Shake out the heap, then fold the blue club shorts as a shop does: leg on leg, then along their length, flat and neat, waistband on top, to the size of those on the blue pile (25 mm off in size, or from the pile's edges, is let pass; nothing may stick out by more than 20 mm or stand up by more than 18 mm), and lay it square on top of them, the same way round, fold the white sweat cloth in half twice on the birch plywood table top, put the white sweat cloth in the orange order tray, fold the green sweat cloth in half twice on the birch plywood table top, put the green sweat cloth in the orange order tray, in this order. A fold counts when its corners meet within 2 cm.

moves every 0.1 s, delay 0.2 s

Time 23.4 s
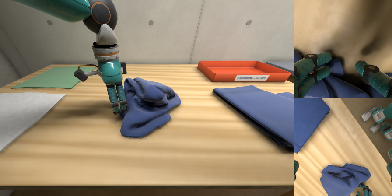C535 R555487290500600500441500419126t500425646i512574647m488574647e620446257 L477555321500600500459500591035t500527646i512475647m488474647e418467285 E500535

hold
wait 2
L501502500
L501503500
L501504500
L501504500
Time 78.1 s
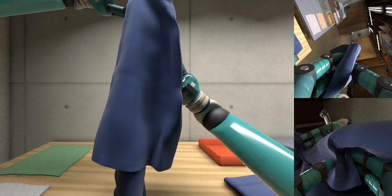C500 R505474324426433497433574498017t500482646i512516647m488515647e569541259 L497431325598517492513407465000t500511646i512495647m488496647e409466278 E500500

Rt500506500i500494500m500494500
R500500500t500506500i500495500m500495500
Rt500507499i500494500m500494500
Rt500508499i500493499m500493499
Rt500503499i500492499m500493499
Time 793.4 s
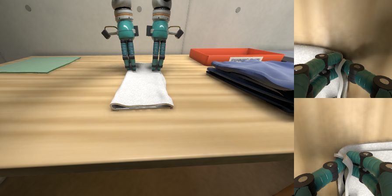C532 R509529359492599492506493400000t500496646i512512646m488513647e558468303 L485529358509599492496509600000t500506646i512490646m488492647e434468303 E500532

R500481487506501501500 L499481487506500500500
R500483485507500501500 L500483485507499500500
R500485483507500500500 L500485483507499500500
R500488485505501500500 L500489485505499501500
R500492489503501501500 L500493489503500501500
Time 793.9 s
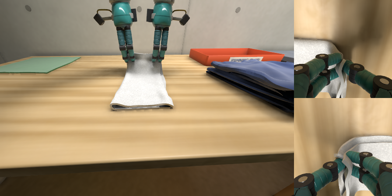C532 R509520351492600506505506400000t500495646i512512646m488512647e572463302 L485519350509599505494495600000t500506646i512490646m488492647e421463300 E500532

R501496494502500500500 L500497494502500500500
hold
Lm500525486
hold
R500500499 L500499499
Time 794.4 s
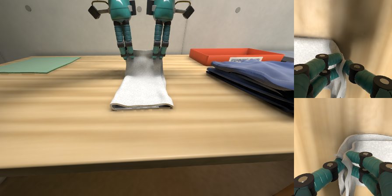C532 R509517348492599509505509401000t500495646i512512646m488512647e576461301 L484517348509599509494492599000t500506646i512490646m488492647e418462300 E500532

R500496493502500501500 L500495492502500500500e494493498
R500491486504501501500 L500491485504500500500
R500491481506501501500 L500491481506500501500
R500493480506501501500 L501494480506500501500
R501496479507501501500 L500495480507499500500
R501497480507501500500 L500497481507499500500
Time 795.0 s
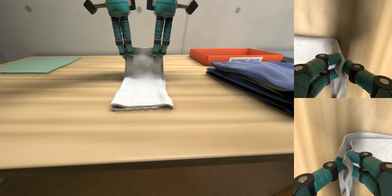C532 R509514342490598516503516401000t500495646i512512646m488512647e582460300 L485514341508598516494485599000t500506646i512490646m488492647e413459298 E500532

R500499487504500500500 L500499487
L500500495501500500500i500523488
hold
hold
hold
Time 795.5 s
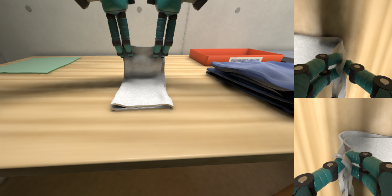C532 R509513336490597524503524403000t500495646i512512646m488512647e586459299 L485513335508597524493477597000t500506646i512490646m488492647e410458297 E500532

B496500500
B485500500
B470500500
B461500500
B462500500
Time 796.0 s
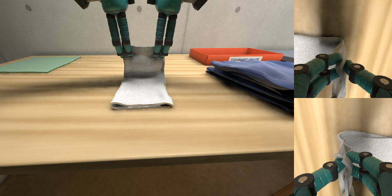C532 R510515334490597523503523403000t500495646i512512646m488512647e587460293 L486515333508597523493478597000t500506646i512490646m488492647e411459292 E500532

B474500500
hold
hold
hold
hold
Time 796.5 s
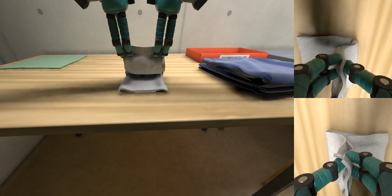C533 R511516337490597524503524403000t500495646i512512646m488512647e588462300 L487516336508597524493477597000t500506646i512490646m488492647e412461298 E500532

hold
hold
hold
hold
R500502497502500500500 L501502497502500500500
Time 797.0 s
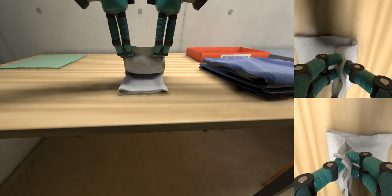C532 R510518338490597523503524403000t500495646i512512646m488512647e586463300 L485517336508597523493477597000t500506646i512490646m488492647e410462298 E500532

R501505493505501500500 L501505494505500500500
R502508490508501500500 L502509491508499501500
R502510488509501500500 L502511489510499501500
R502512487510502500500 L502513487510500501500
R501513488510502500500 L501513488510500500500
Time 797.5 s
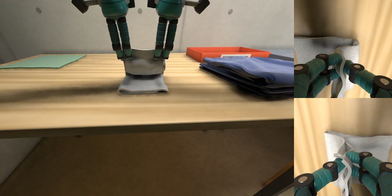C532 R510520334490594532502532405000t500495646i512512645m488512647e589465299 L486520334507595532493469595000t500506646i512491646m488493647e409464298 E500532

R500514489509501501500 L501514489509499500500
R500515489508500501500m500474487 L500514490508499500500
R500515490508500500500 L500514490508499500500
R499514491508501500500 L500514491508499500500
R499511493506501500500 L500512493506500501500
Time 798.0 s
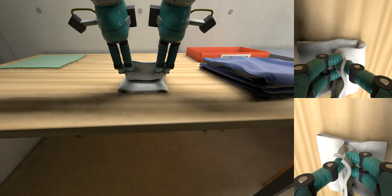C532 R510527329490587548500548412000t500495646i512511645m488512647e591470298 L487527328506588548492453588000t500506646i512491646m488493646e409469297 E500532

R500509494503500500500 L500509495503500501500
R500505497
L500501499
hold
hold
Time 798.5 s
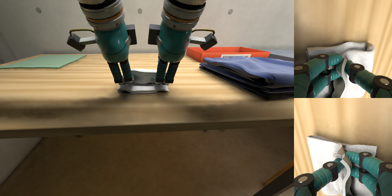C532 R510532326490584554499554416000t500495646i512511645m488512646e590474298 L487532325505584554492446584000t500507646i512491645m488493646e410472297 E500532

Lt500485491i500499501m500503498
Lt500515499i500498501m500496500
Lt500515500m500496500
Lt500517501
Lt500520501
Lt500518500
hold
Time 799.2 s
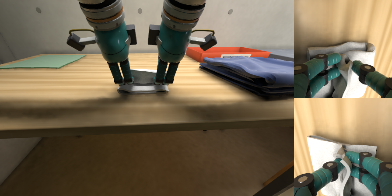C532 R510532326490584554499554416000t500495646i512511645m488512646e590474298 L487532325505584554492446584023t500529646i512489647m488489647e410472298 E500532

hold
hold
Lt500501500
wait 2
Rt500500496i500500501m500499500
Rt500486499
Rt500485500
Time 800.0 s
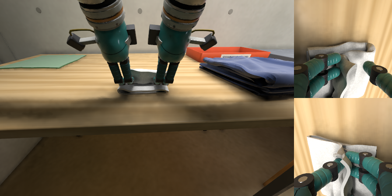C532 R510532326490584554499554416001t500494646i512512646m488512647e590474298 L487532325505584554492446584033t500538646i512489647m488489647e410472297 E500532

Rt500481501
Rt500479501
Rt500482500
hold
hold
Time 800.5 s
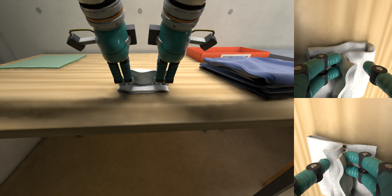C532 R510532326490584554499554416028t500466646i512512646m488511647e590474298 L487532325505584554492446584033t500538646i512489647m488489647e410472297 E500532

hold
hold
R501500497 L499501497
R501500494501501500500 L499501494
R501500491 L498500491
R501500489e500498500 L498500488501500499500
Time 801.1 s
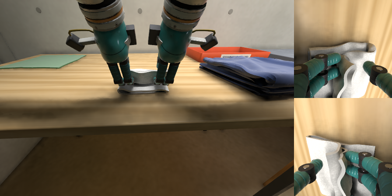C532 R510532325491583554499555416033t500461646i512511646m488511647e590474298 L486532324505584554492446584033t500538646i512489647m488489647e409473297 E500532

R501499488 L499500487
R501498488 L500499487500500500500
R500497488 L500497487
R500495489 L500495488499500500500
R499493491498500500500 L501493490498500500500
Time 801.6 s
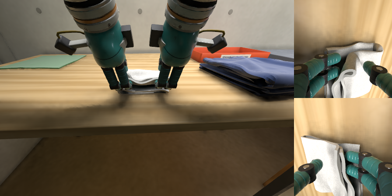C532 R511531318491583555499555416033t500461646i512511646m488511646e590474298 L486531316506584555492446584033t500538646i512489647m488489647e409473297 E500532

R499491493496500500500 L501491492497500500500
R500491495496500500500 L500491495496500500500
R500492497 L500492497
hold
hold
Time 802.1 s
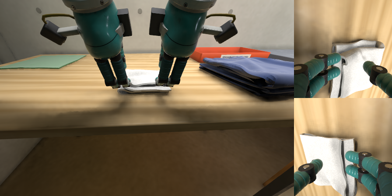C532 R511527314491586551499551414033t500461646i512511646m488511646e589472298 L486527313506586551492450586033t500538646i512489647m488489647e409470297 E500532

L500500500499500500500
hold
hold
R501499500500499500500t500509500i500516500m500517500 L495495502498498500500t500491500i500483500m500483500
R503499500500499499500t500501500i500526500m500526500 L490489504495495500500t500499500i500474500m500474500
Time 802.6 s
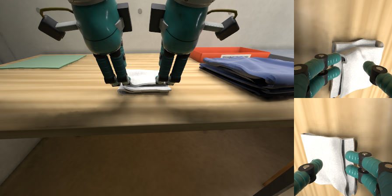C532 R511527315491586551499551414033t500461646i512511646m488511646e589471298 L486527313506586550492451587033t500538646i512489647m488489647e409470297 E500532

R504498500501499499500t500495500i500526500m500527500 L486483507492492499500t500506500i500472500m500472500
R505497500501498499500 L485481509490490498500
R506497501501498498500t500495500 L488485512490487498500
R507497501501498498500m500503500 L494491513491485498500
R507497500501498498500 L499495516492484497500
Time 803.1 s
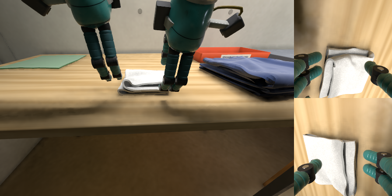C532 R513525315491585552503552415064t500459646i512539646m488540647e592470298 L479519318500593536473466590066t500542646i512459647m488459647e404464295 E500532

R506497500501498498500 L501497519494484496500
R505497500502498498500 L502498520495483496500
R505498500 L502498521495483496500
R505498501501498499500 L504498522495483495500
R504499501501498498500e503494499 L504499523496483495500
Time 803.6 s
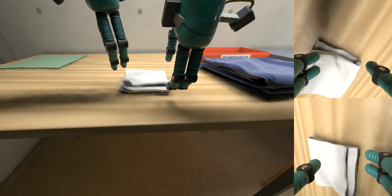C532 R516524315492584554507554416064t500459646i512540646m488540647e594468296 L480517328498597524444479580067t500543646i512458647m488458647e408465297 E500532

R503499501502498498500 L504500523496483496500
R503499500502498498500 L504499522495483496500
R503500500501498499500 L505499520495483496500
R503500500501498500500 L505499519496483497500e513498505
R503501500502497500500 L507500518497483498500
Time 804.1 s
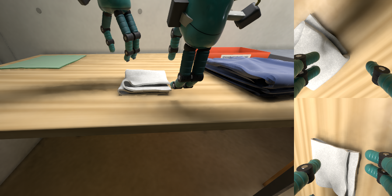C532 R518524315492583556512556418065t500458646i512540646m488540647e596467296 L482517339499599514420491559067t500543646i512458647m488458647e414466299 E500532

R502500500502497500500 L509501518497482498500
R502500500502498501500 L511502518497482499500
R502501500502498501500 L512502518498482499500
R503501500502498501500 L513503517498482499500
R502500500502498500500 L514504516497482499500
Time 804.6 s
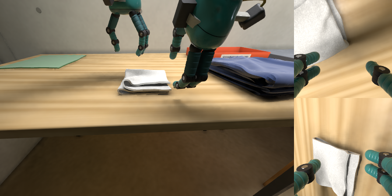C532 R519524315488580558515559421065t500458646i512540646m488540647e599467294 L488517349498600508405496530067t500543646i512458647m488458647e426466303 E500532

R502500501502498500500 L516506515497482499500
R502500501502497500500 L516507514498482499500
R501500500502497501500 L516508512498482499500
R501500500502498501500 L515509510498483498500
R501500500501498500500 L514512508498487499500
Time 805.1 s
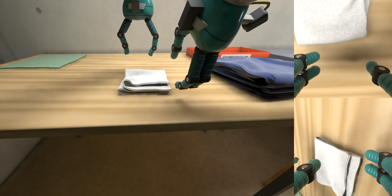C532 R520523315485578561518562424065t500458646i512540646m488540647e602467293 L496521356499600501400499496067t500543646i512458647m488458647e441467304 E500532

R501500500501498500500 L511516505499491499500
L509519503
R500500500501499500500 L506520502
L503513501
hold
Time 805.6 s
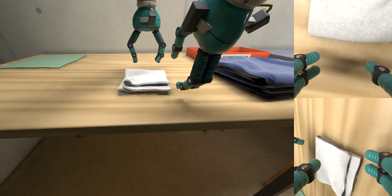C532 R520523316484577562520564426065t500458646i512540646m488540647e603467292 L501529358500600500401500485067t500543646i512458647m488458647e450472304 E500532

hold
hold
R497498503498503500500 L500501499500499500500
R494496507496506500500 L500502499
R490494511494508499500 L499503500500499500500
R489494514493510498500 L500505500500498500500
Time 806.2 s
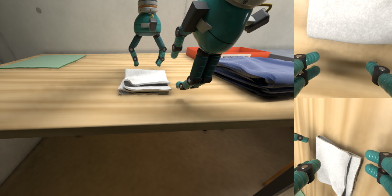C532 R520523317485578561518562424065t500458646i512540646m488540647e601467293 L501531358500600500401500484067t500543646i512458647m488458647e450473304 E500532

R488496517493510499500e478493511 L500505499500497500500
R489499519493508499500 L500505499500497500500
R490502521494505500500 L500505500500498500500
R491504520495504500500 L500506500500498500500
R493507515496503500500 L500505500500498500500
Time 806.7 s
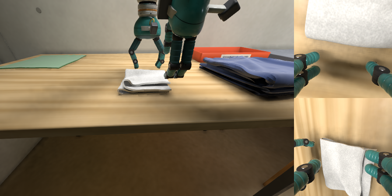C532 R514521325496586552506552415065t500458646i512540646m488540647e590465298 L501533358500600500402500480067t500543646i512458647m488458647e450474304 E500532

R495509509497502500500 L500505499500498500500
R499511503 L500504499500498500500
R500511499500501500500 L500503500
R500507498 L500501500500499500500
L500500500
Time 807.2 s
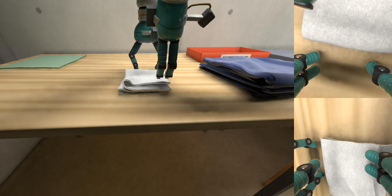C532 R512526330498588547502547412065t500458646i512540646m488540647e587468300 L501536358500600500403500476067t500543646i512458647m488458647e450476303 E500532

hold
hold
hold
R501502500
R501504499
R501504499500499499500
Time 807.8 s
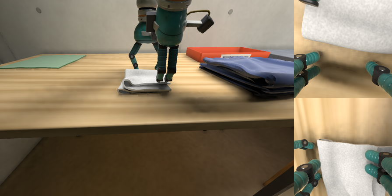C532 R512527330498588547502547412065t500458646i512540646m488540647e587469300 L501536358500600500403500476067t500543646i512458647m488458647e450476303 E500532

R500504499
R500504500
R500504500
R500505500
R500505500
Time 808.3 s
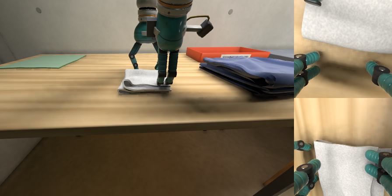C532 R512530330499588547503547412065t500458646i512540646m488540647e587470300 L501536358500600500403500476067t500543646i512458647m488458647e450476303 E500532

R500505500
R500505500
R500500500i500501500
hold
Rm500502500
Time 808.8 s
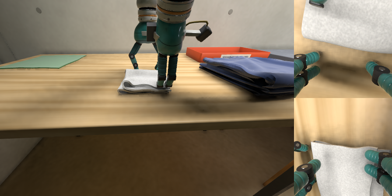C532 R512531330499588547503547412064t500458646i512539646m488539646e587471300 L501536358500600500403500476067t500543646i512458647m488458647e450476303 E500532

hold
Ri500502501
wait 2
R500500500m500502501
R500498500
R500496499
R500495498501500501500m500502500
R500495498
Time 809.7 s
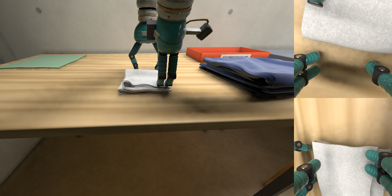C532 R512530330499588547503547412065t500458646i512541647m488540647e587470300 L501536358500600500403500476067t500543646i512458647m488458647e450476303 E500532

R500495498i500500499
R500495498
R501496499m500499500
hold
R500499500
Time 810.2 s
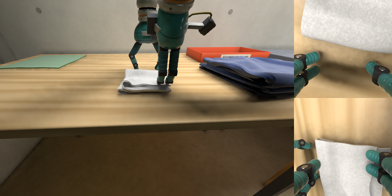C532 R512527328498588548503548412066t500458646i512541646m488542647e587469299 L501536358500600500403500476067t500543646i512458647m488458647e450476303 E500532

hold
hold
R501496496501499500500 L500500499
R503492491503497500500
R506490486505495500500 L500501497
R509491484507493500500 L501501496
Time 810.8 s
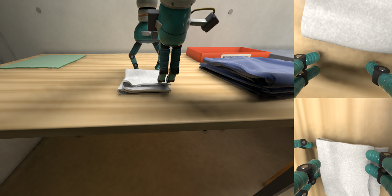C532 R512525327497587549505549413065t500458646i512541646m488541647e589468299 L501536358500600500403500476067t500543646i512458647m488458647e450476303 E500532

R513495483509491501500 L500501497
R515499483509489502500 L500500497
R514501486507490501500 L500500497
R511501490506493501500 L500501498
hold
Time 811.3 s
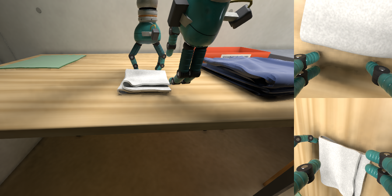C532 R519523318486579560518562423065t500458646i512541646m488541647e600468293 L501536356500600500403500476067t500543646i512458647m488458647e448476304 E500532

R502501499
hold
hold
L501499498
L500499496500501499500
L500500494
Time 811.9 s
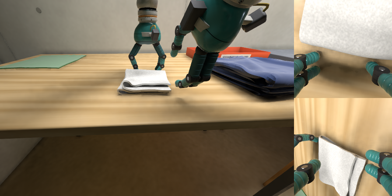C532 R520523317484577562519564426065t500458646i512541646m488541647e603468292 L501536355500600500403500476067t500543646i512458647m488458647e448476304 E500532

L500501492500502500500
L500500491
L500500492500502500500
L500500492
L500500491500502500500
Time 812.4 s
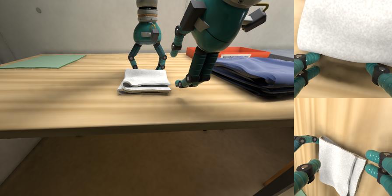C532 R520523317484577562519564426065t500458646i512541646m488541647e603468292 L501536351500600500402500479067t500543646i512458647m488458647e443477304 E500532

L500500492
L500500495
hold
hold
hold
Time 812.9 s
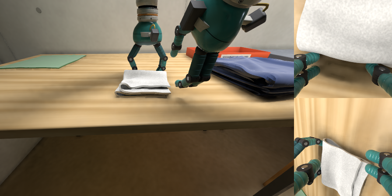C532 R520523317484577562519564426065t500458646i512541646m488541647e603468292 L501536348500600500402500481067t500543646i512458647m488458647e441478304 E500532

R500500500500499500500 L501496502t500492500i500508500m500508500
L501492505t500488500i500512500m500512500
L500486505500501500500i500512500m500512500
R501500500 L500481503t500488497i500510498m500510498
R501500500 L500479501t500476492i500519495m500519495
R501500500 L500480497t500500501i500501500m500501500
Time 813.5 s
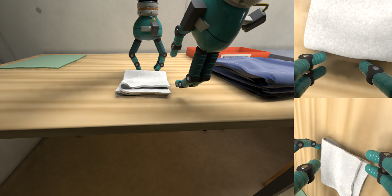C532 R520523317484577562520564426065t500458646i512541646m488541647e603468292 L502531350500600500402500482042t500530645i512471646m488471646e442475304 E500532

R500500500 L500501500t500507503i500496502m500496502
hold
Lt500505501i500496501
hold
hold
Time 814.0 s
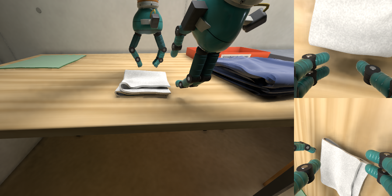C532 R520523317484577562520564426065t500458646i512541646m488541647e603468291 L502528350500600500402500482040t500529646i512472647m488472647e442474304 E500532

L500495499
L499490497
R501500500 L497488494
L494491491500501500500
R501500500 L491493487500503499500
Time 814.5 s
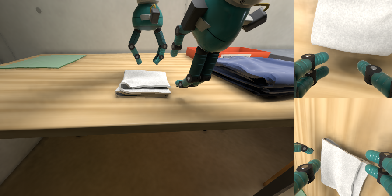C532 R521523317484577562520564426065t500458646i512541646m488541647e604468291 L501525349500600500402500482041t500530646i512471647m488472647e441473304 E500532

R502500500 L488495483500504498500
L485497480500504498500
R501500500 L484498478499504498500
L484498477499504499500
R501501500 L484499476500504499500
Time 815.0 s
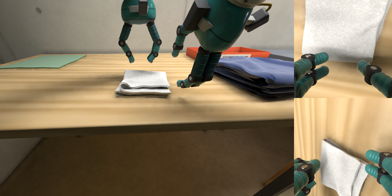C532 R521523317484577562520564426065t500458646i512541646m488541647e604468291 L494523339503600501401504488041t500530646i512471647m488472647e428474303 E500532

R502500500 L485500476500504498500e474500493
L486500476499504498500
R501500500 L488502475499504498500
R501501500 L489505474500504498500
R501500500 L491507479500503498500
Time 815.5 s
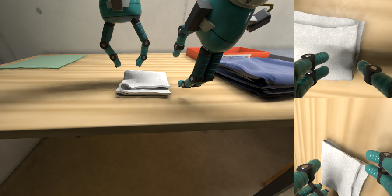C532 R522523317484577562520564426065t500458646i512541646m488541647e605468290 L487523326507600501400507496041t500530646i512471647m488472647e414475299 E500532

R501500500 L494509485499503499500
L498513492
L500516497500501500500
R501500500 L500515499
R501500500 L500511500
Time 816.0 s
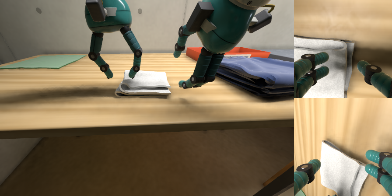C532 R522523317484577562520564426065t500458646i512541646m488541647e606468290 L484529319509600500400509500041t500530646i512471647m488472647e408479296 E500532

L500506500
hold
L500500500
hold
L501500500
L503501501
L505501502
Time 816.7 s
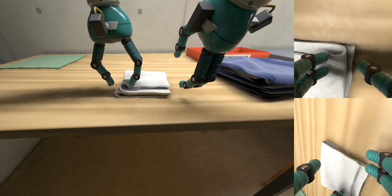C532 R523523317484577562520564426065t500458646i512541646m488541647e606468290 L484532319509600500400509500041t500530646i512471647m488472647e408481296 E500532

L505501503
L505501503
hold
hold
hold
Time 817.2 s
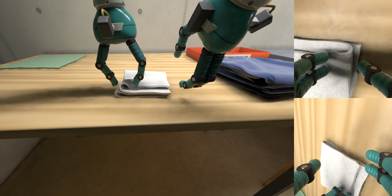C532 R523523317484577562520564426065t500458646i512541646m488541647e606468290 L486532320508600500400508500041t500530646i512471647m488472647e411481297 E500532

Lt500494500i500505500m500505500
hold
Lt500494500i500505500m500506500
Lt500494500i500505500m500506500
Lt500494500i500505500m500505500
Lt500494500i500505500m500506500
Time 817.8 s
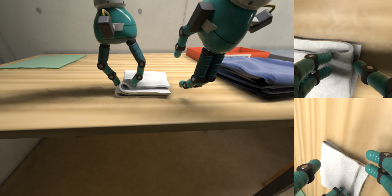C532 R523523317484577562520564426065t500458646i512541646m488541647e606468290 L486532320509600500400509500028t500523646i512477647m488478647e411481297 E500532

Lt500494500i500505500m500506500
Lt500494500i500505500m500506500
Lt500494500i500505500m500506500
Lt500494500i500505500m500506500
Lt500494500i500505500m500506500
